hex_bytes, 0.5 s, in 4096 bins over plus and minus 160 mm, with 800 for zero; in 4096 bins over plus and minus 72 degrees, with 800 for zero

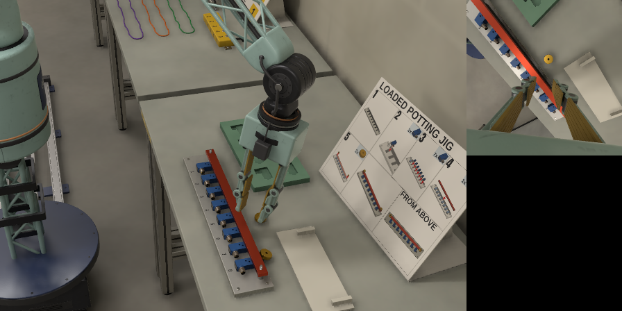R 69 1012 1149, -18 98 -3, 86 14 -48, 46. Base. Camera 1957, 1 60 80, 100 -2 0

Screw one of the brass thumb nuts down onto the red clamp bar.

6ACB23824868723C17BDB800800800
